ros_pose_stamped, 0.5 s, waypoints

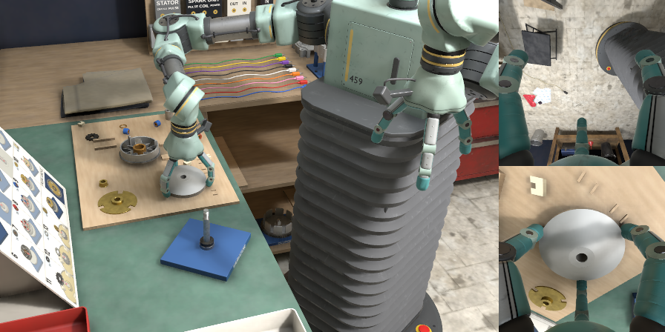R 413 -313 809, -5 -13 -99, 34 93 -14, 109, tips 0 -62 147, 55 31 147, -54 31 147. L 401 272 1133, 0 0 -100, 0 -100 0, 142, tips 0 82 147, 71 -41 147, -71 -41 147. Base. Camera 1159 589 1601, -62 -57 -54, -68 73 2
right_pose: {position: {x: 0.4130, y: -0.3134, z: 0.8093}, orientation: {x: -0.175, y: -0.982, z: 0.067, w: 0.011}}
right_gripper: {position: 0.1088}
right_thumb: {thumb_x: 0.0000, thumb_y: -0.0624, thumb_z: 0.1471}
right_index: {index_x: 0.0545, index_y: 0.0310, index_z: 0.1470}
right_middle: {middle_x: -0.0539, middle_y: 0.0307, middle_z: 0.1469}
left_pose: {position: {x: 0.4010, y: 0.2721, z: 1.1331}, orientation: {x: -1.000, y: 0.000, z: 0.001, w: 0.000}}
left_gripper: {position: 0.1421}
left_thumb: {thumb_x: 0.0000, thumb_y: 0.0820, thumb_z: 0.1466}
left_index: {index_x: 0.0711, index_y: -0.0411, index_z: 0.1465}
left_middle: {middle_x: -0.0711, middle_y: -0.0411, middle_z: 0.1465}
base: {forward: 0.0000, left: 0.0000, turn_left: 0.000}

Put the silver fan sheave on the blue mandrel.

right_pose: {position: {x: 0.4128, y: -0.3139, z: 0.8308}, orientation: {x: -0.175, y: -0.982, z: 0.067, w: 0.011}}
right_gripper: {position: 0.0942}
right_thumb: {thumb_x: 0.0000, thumb_y: -0.0394, thumb_z: 0.1467}
right_index: {index_x: 0.0236, index_y: 0.0139, index_z: 0.1441}
right_middle: {middle_x: -0.0232, middle_y: 0.0128, middle_z: 0.1439}
left_pose: {position: {x: 0.4010, y: 0.2715, z: 1.1332}, orientation: {x: -1.000, y: 0.000, z: 0.000, w: 0.000}}
base: {forward: -0.0001, left: 0.0000, turn_left: 0.000}
